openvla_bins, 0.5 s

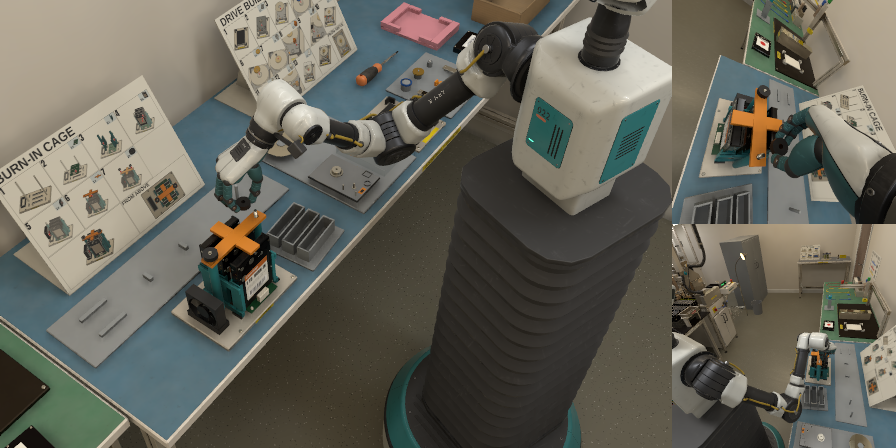R -187 -47 1487, 0 67 74, -87 36 -33, 21, tips 16 28 125, 24 65 126, 7 63 125, -10 43 56, -22 42 51. Base. Camera 2154, 1 -67 -74

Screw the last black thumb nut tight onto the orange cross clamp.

136 129 126 128 128 128 16 128 128 128 128 128 128 128 128 128 128 128 128 128 128 128 128 128 128
